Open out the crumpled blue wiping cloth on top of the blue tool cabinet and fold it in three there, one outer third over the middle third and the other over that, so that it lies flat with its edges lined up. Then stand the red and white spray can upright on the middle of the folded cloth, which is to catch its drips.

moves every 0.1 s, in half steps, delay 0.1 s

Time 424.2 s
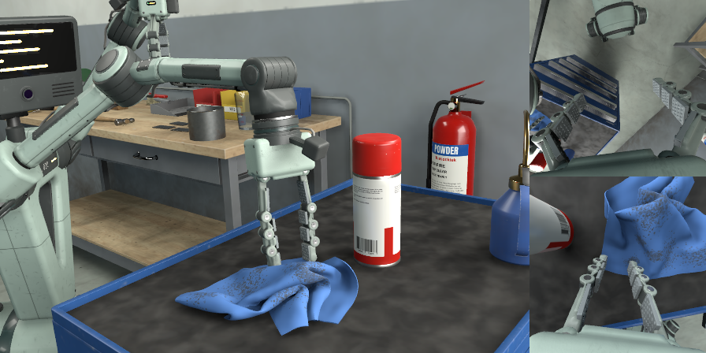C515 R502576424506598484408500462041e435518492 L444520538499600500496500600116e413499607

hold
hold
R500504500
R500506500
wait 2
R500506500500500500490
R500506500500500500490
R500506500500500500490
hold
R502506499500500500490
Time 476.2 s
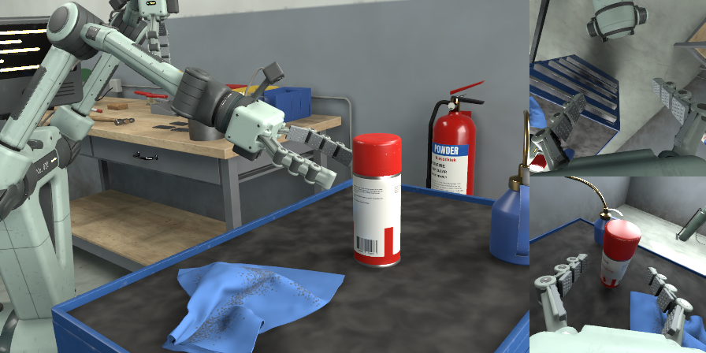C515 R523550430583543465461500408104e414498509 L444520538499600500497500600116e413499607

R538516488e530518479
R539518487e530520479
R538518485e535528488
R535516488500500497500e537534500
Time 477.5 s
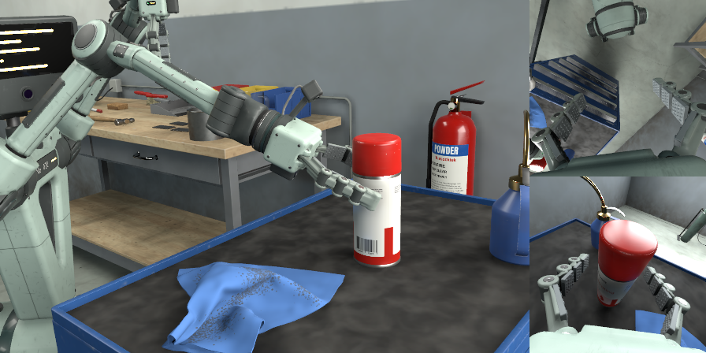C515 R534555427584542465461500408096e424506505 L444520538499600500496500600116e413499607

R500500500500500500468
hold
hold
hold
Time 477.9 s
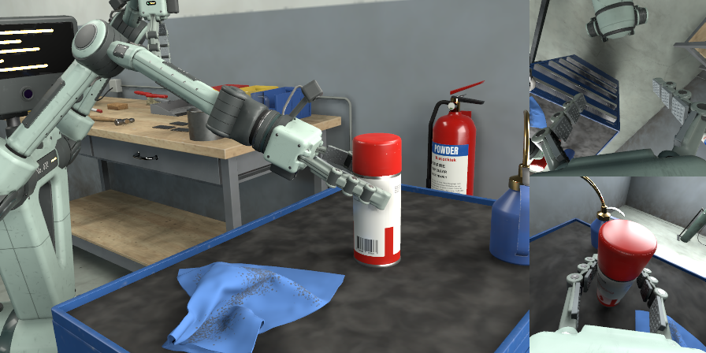C515 R534555426584542465461500408064e424506505 L444520538499600500496500600116e413499607

hold
R500490500
R500480500
R500472500
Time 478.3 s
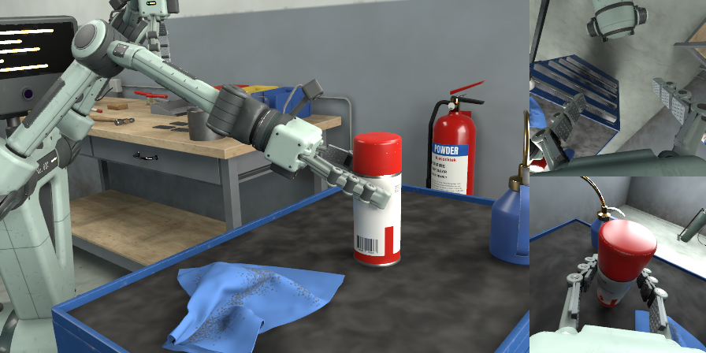C515 R534553426584542465462500408064e423506505 L444521538499600500496500600116e413499607

R497472497
R493472477500504500500
R489472457500506500500
R485472449499506498500
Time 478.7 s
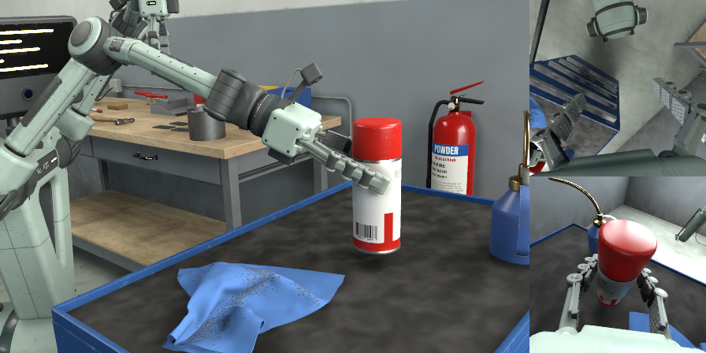C515 R533548422583542463459500409064e423505503 L444520538499600500497500600116e413499607

R482472449499506498500e498494473
R483470451500506500500e498494473
R484472448500506500500
R483484441499508498500
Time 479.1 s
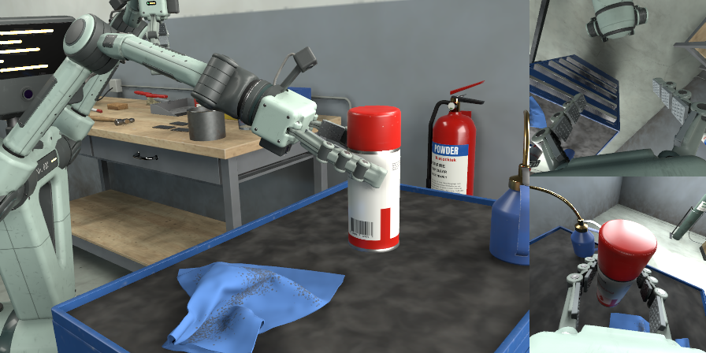C515 R529542410581542460455500411064e423504497 L444520538499600500497500600116e413499607

R480496435499508498500
R480500432500508500500
R480500432500508500500
R480500435499508498500
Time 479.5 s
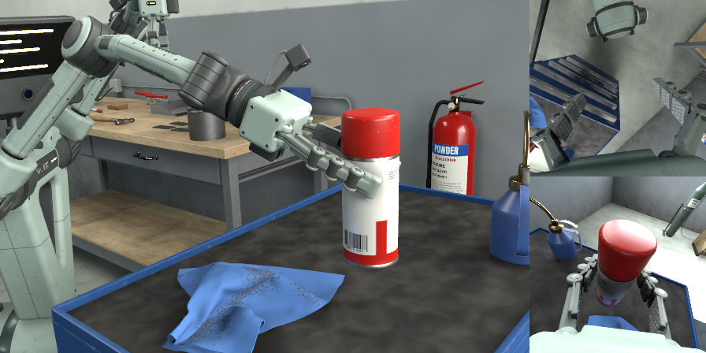C515 R525542395579542455450500413064e424505489 L444520538499600500496500600116e413499607

R479498433499510498500
R480498432500510500500
R480500432500508500500e503512455
R480500432499508498500e502510453
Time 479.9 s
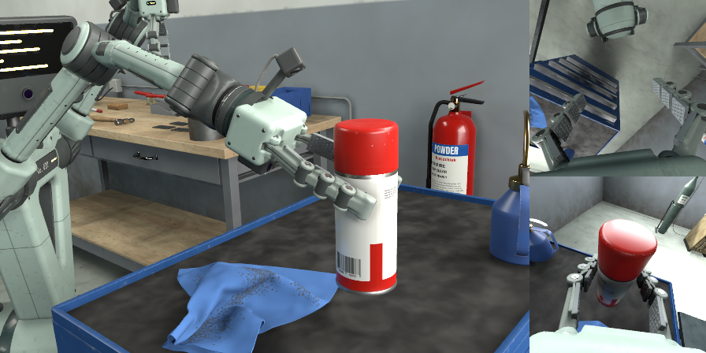C515 R521542380575542450444500417064e426508480 L444521538499600500496500600116e413499607

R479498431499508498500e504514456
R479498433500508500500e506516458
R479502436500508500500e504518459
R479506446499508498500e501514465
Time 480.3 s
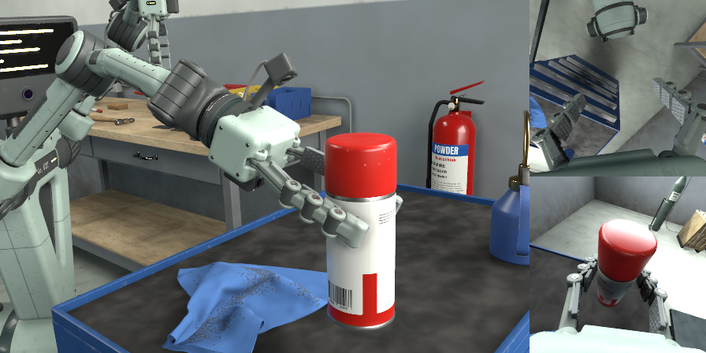C515 R516542365572542445440500420064e427511470 L444520538499600500497500600116e413499607

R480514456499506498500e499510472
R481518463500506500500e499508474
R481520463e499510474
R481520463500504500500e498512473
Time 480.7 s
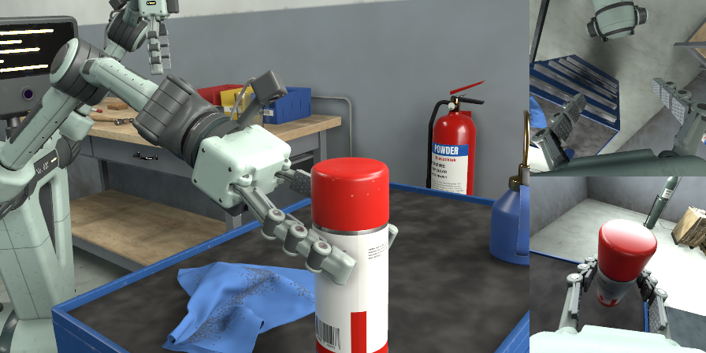C515 R512547355570542442436500423064e427514464 L444520538499600500497500600116e413499607

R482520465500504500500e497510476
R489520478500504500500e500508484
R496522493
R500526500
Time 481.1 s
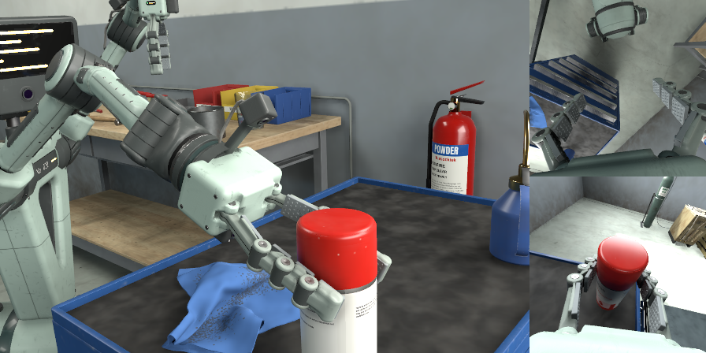C515 R510551350569542441435500424064e426516460 L444520538499600500496500600116e413499607

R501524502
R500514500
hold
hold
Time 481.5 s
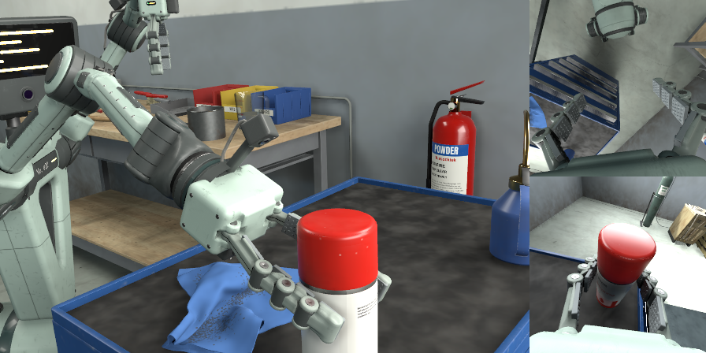C515 R510554350569542441435500424063e426516460 L444520538499600500496500600116e413499607

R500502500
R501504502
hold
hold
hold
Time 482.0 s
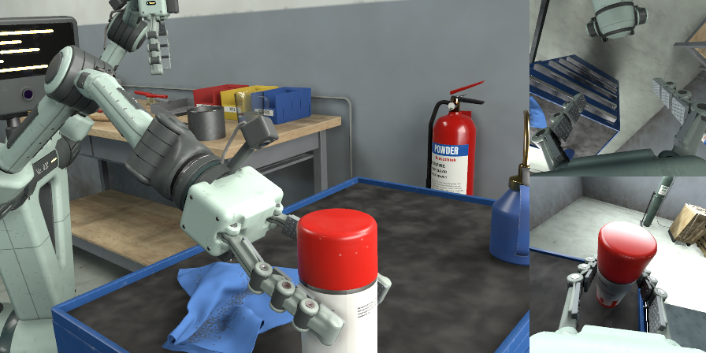C515 R510555350569542440434500424063e426516460 L444520538499600500496500600116e413499607

hold
R500500500500500500540
hold
hold
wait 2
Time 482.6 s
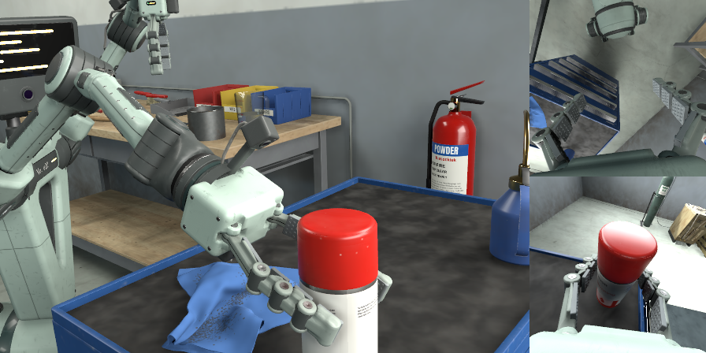C515 R510555351569542441435500424080e426516460 L444520538499600500496500600116e413499607

hold
hold
hold
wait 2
R483488514
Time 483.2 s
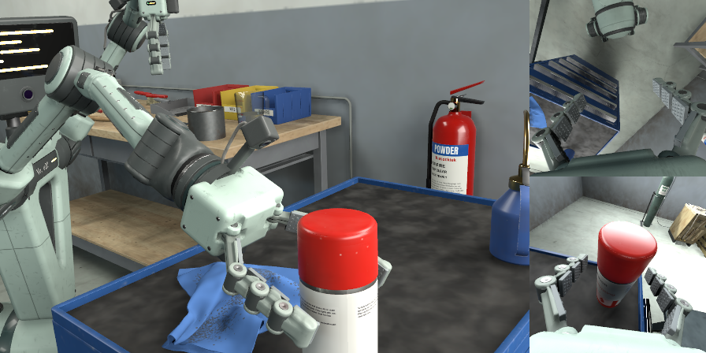C515 R510555350569542440434500424104e426516460 L444520538499600500496500600116e413499607

R467476529
R459470536
R461474534
R461476531
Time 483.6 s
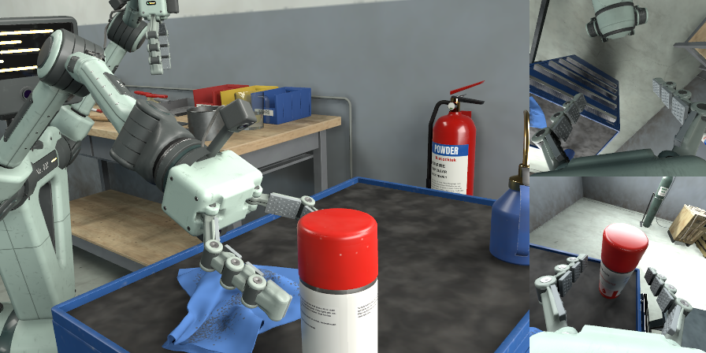C515 R503550357569541440435500424104e420506467 L444520538499600500496500600116e413499607

R464476534503500503500
R475482556509500511500
R488494577518500521500
R491500587522502526500
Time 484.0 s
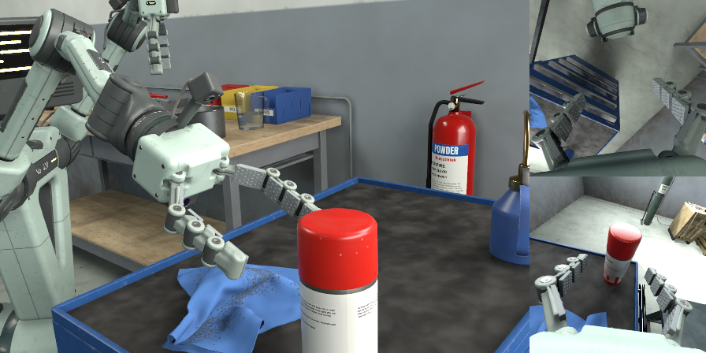C515 R497545367567548443435500424104e420502480 L444520538499600500496500600116e413499607

R490500586524504527500
R490500586524504527500
R492500584524502527500
R490500586524502527500
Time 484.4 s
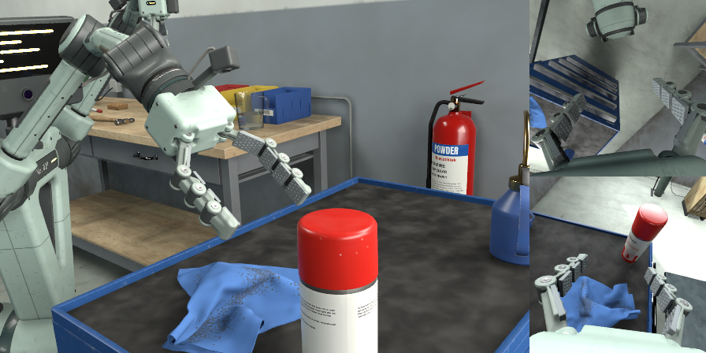C515 R495545386554568452433500425104e424505493 L444520538499600500497500600116e413499607

R489500587524502527500
R489500587524502527500
R489500581522502526500
R494500551514500517500
